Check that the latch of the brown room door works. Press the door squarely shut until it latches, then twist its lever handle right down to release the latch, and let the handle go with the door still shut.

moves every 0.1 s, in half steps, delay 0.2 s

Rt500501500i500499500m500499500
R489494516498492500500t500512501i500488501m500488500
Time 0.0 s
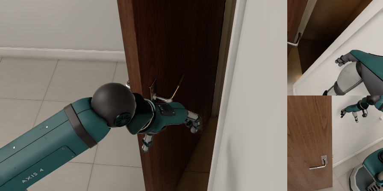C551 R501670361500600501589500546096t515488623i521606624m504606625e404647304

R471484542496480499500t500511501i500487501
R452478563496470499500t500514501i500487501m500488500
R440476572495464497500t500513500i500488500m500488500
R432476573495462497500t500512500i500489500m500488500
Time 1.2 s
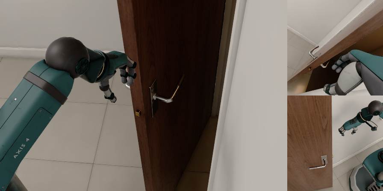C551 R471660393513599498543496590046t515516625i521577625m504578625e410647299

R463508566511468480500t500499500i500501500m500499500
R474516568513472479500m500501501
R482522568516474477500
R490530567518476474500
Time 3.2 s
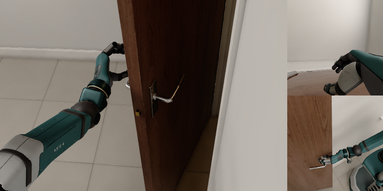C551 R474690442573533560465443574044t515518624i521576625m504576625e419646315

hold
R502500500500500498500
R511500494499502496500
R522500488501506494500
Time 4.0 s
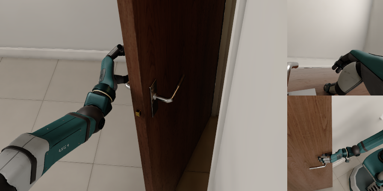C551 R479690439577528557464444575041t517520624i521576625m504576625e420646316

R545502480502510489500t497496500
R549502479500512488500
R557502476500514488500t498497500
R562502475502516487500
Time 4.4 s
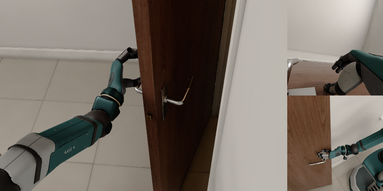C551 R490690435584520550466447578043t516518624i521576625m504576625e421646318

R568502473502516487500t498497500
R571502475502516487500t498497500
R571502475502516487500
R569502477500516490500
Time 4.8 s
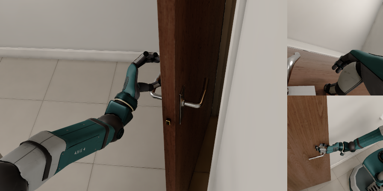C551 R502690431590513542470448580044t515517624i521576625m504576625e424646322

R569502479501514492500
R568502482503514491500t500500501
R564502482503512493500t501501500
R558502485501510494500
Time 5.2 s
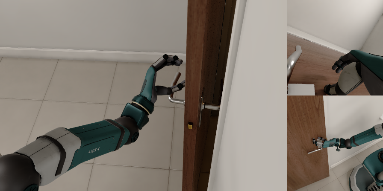C551 R516690427594506533474449582045t514516624i521576625m504576625e430648327

R550500487501510496500
R547500490501508496500
R543500490502508498500
R539500491502506498500
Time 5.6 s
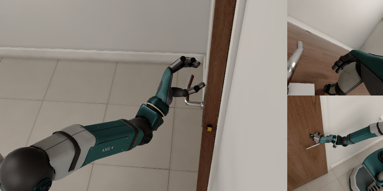C551 R527691424596503527478449583044t515517624i521576625m504576625e435649330

R533500492502506498500
R530500495502504498500
R528500495502504500500
R530500495502504500500
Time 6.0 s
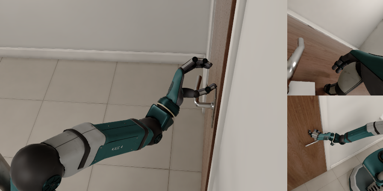C551 R533691423597501523481448583043t515518624i521576625m504576625e438651333

R536500500502504500500
R538500505502504498500t496493502
R530498511t495490503
Rt493488503
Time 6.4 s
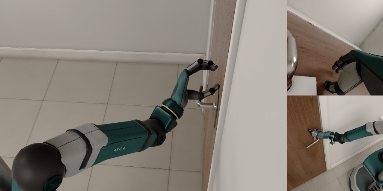C551 R537691420598501520483448583036t520525622i521576625m504576625e440651333

R504500501500500500500t494486502
R504502501t492485502
Rt491482502
R503500506t491479502
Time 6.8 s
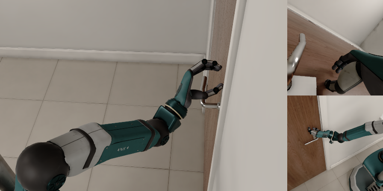C551 R539691420598502520484447583034t519527623i521576625m504576625e440651333

Rt491478501
R504502501502500500500t494490501i500495500m500495500
R493508507509494504500t496495500
R482514513518490509500t498497500
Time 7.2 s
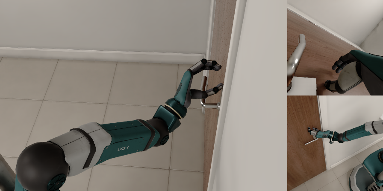C551 R538691421598501520484447583036t517525624i521575625m504575625e440651333

R469522520523486514500t500504500i500498500m500499500
R460524524527482515500t502514498i500494499m500498499
R458524524529482515500t502519496i500491498m500496499
R461524521529482515500t500496500i500501500m500499500
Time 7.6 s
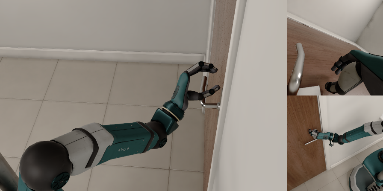C551 R533695424595507529482434573029t515527624i521570625m504571625e441652335

R463526521527482515500m500501501
R467528518527482515500
R471528517529482515500
R475530517529482515500
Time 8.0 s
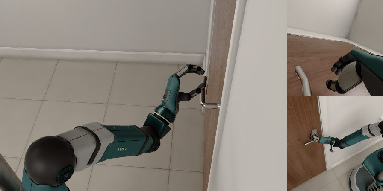C551 R525700428590510543482419556031t515525624i521570625m504570625e443654339

R479532518529482515500
R487534517527482515500
R495540515527482515500
R502542514529484515500
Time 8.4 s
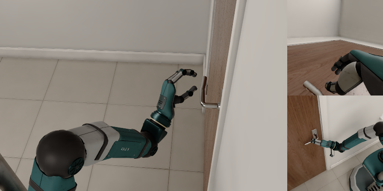C551 R520708433581510558487407534033t515523624i521571625m504571625e447658346

R513540514527486513500
R518534511520488511500
R521520506516492507500
R527510503509496506500
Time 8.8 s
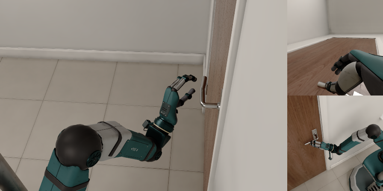C551 R523715436574507567494402517033t515523624i521571625m504571625e454666354

R531502503507498507500
R529498501505498505500
R516500501503500504500
hold
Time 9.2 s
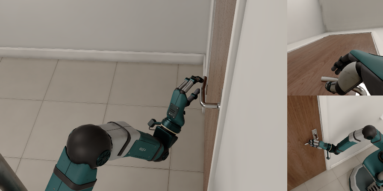C551 R528716436572506569497401512033t515523624i521571625m504571625e458669355

R502500498
hold
hold
hold
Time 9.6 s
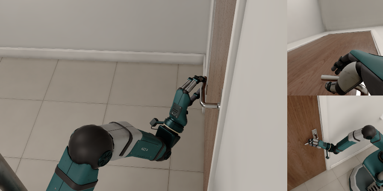C551 R529716436573507569498401512033t515523624i521571625m504571625e458669355

R500500500t500504501i500496501m500495500
R500502502
R500502502498500500500t500504500i500495500m500495500
Rt500506500i500493500m500495500
Ri500493500m500495500
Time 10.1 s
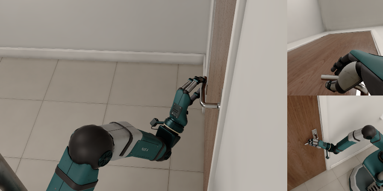C551 R529716437573507568498401512025t515526625i521567626m504566625e458669355

R500502500498502498500t500505500i500494500m500495500
R500506500494502499500t500505500i500493500m500494500
R500510500488504500500t500505500i500493500m500499500
R500516498480508502500t500505500i500493500m500500499
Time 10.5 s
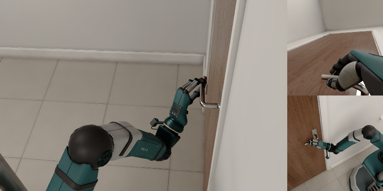C551 R529717437573508567498401514013t515532625i521559626m504562626e458669355

R502524498474510501500t500505500i500497499
R501526496470510501500t500506498i499493497m500494498
R503528493468510502500t501512495i499489495m500491497
R502528489466508502500t501516493i499484494m500489496
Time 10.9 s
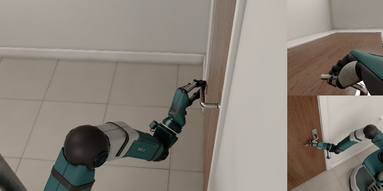C551 R529721436577519561499405531009t515536625i521557626m504563626e456666353

R501528486466508504500i499486494
R501526482468506504500i498487495
R501522482470506505500m501489496
R503518481476504504500
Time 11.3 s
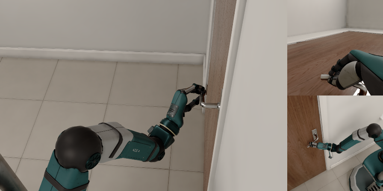C551 R528727434580533551502414552005t515538623i522553625m503562626e452662350

R503512483482504503500
R504508487m501487494
Rt501511496
Rt499507498i499486494m501484493
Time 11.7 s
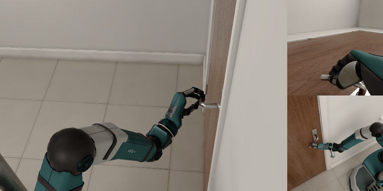C551 R527729432580540545504422562002t517542622i521555626m503564627e450660347

hold
R506504491t499505499i499489496m501488495
R508498497506500501500t500502499i499496499m500496499
R509492503512500500500t500499500i500501500m500501500
R510482510520498496500t500497500i500504500m500503500
R510476512524498496500t499495500i500505500m500505499
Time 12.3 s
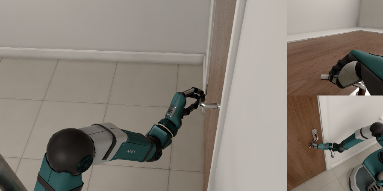C551 R528729432580538547504420559003t517542622i521556626m503565628e450660347

R510472512524496498500t498478502i500519499m501514498
R510470510524496498500t498479502i500521498m501513497
R510476508522496498500t499483502i499521497m501509498
R507480507520496498500t500492500i498513497m500500499
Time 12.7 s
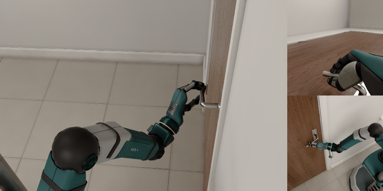C551 R529723435579529554501411546034t516526624i522573626m504577626e452662350

R503480504516496499500t500496500m500497500
R498482502514496499500i500496501m500496500
R496484501i501492502
R492486499506498499500i501492502
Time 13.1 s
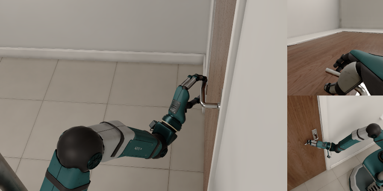C551 R529719436578522559500406535048t515518624i520585623m504577625e454664351

R485488497
R479492498500498500500
R469496497500496500500
R457496496500494500500
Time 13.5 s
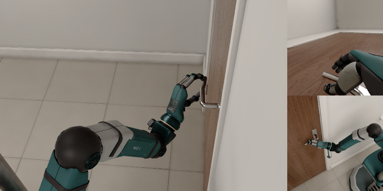C551 R526716436577521561499406533044t515517624i521577625m504576625e452663350

R442498494500492500500
R432496494500492500500
R426498493500490500500
R432498494500490500500
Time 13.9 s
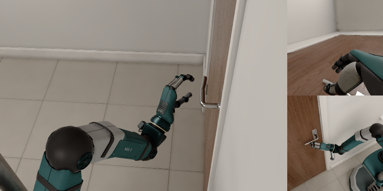C551 R515716435574520564497406533044t515517624i521577625m504576625e447659348

R455498496
hold
hold
hold
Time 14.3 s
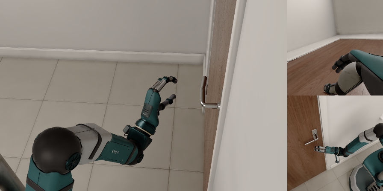C551 R506715434571520568496406533044t515517624i521577625m504576625e443657346

hold
hold
hold
hold
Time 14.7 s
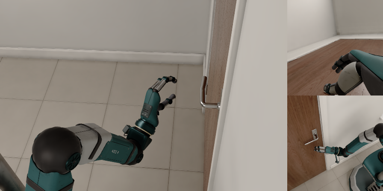C551 R506715434571520568496406533044t515517624i521577625m504576625e443657346

hold
hold
hold
hold
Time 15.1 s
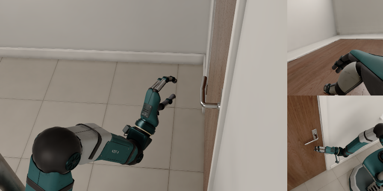C551 R506715434571521568496406533044t515517624i521577625m504576625e443657346

hold
hold
hold
hold
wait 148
done
